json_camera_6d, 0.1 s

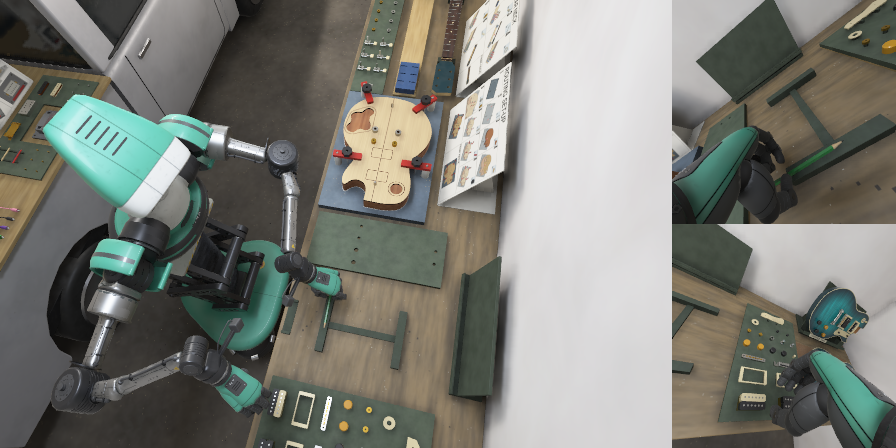R -193 404 1042, 8 42 90, 79 53 -31, 28, tips 15 25 124, 21 68 125, 4 69 125, -12 69 122, -27 71 109. L -18 227 1317, 7 48 87, -98 -14 15, 7, tips 18 -31 107, 18 -62 107, 6 -43 74, -10 -41 65, -22 -39 59. Base. Camera 1303, -8 -43 -90
{"right": {"position": [-0.193, 0.404, 1.042], "rotation": [0.612, -0.735, 0.293, 0.787, 0.531, -0.314], "gripper": 0.028, "thumb": [0.015, 0.025, 0.124], "index": [0.021, 0.068, 0.125], "middle": [0.004, 0.069, 0.125], "ring": [-0.012, 0.069, 0.122], "little": [-0.027, 0.071, 0.109]}, "left": {"position": [-0.018, 0.227, 1.317], "rotation": [-0.190, 0.865, -0.464, -0.980, -0.135, 0.149], "gripper": 0.007, "thumb": [0.018, -0.031, 0.107], "index": [0.018, -0.062, 0.107], "middle": [0.006, -0.043, 0.074], "ring": [-0.010, -0.041, 0.065], "little": [-0.022, -0.039, 0.059]}, "base": [0.000, 0.000, 0.000]}

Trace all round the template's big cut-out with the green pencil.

{"right": {"position": [-0.193, 0.404, 1.042], "rotation": [0.612, -0.735, 0.293, 0.787, 0.530, -0.315], "gripper": 0.028, "thumb": [0.015, 0.025, 0.125], "index": [0.021, 0.068, 0.125], "middle": [0.004, 0.069, 0.125], "ring": [-0.012, 0.070, 0.122], "little": [-0.028, 0.072, 0.109]}, "left": {"position": [-0.017, 0.210, 1.309], "rotation": [-0.187, 0.883, -0.429, -0.980, -0.135, 0.148], "gripper": 0.007, "thumb": [0.018, -0.031, 0.107], "index": [0.018, -0.062, 0.107], "middle": [0.006, -0.043, 0.074], "ring": [-0.010, -0.041, 0.066], "little": [-0.022, -0.039, 0.059]}, "base": [0.000, 0.000, 0.000]}
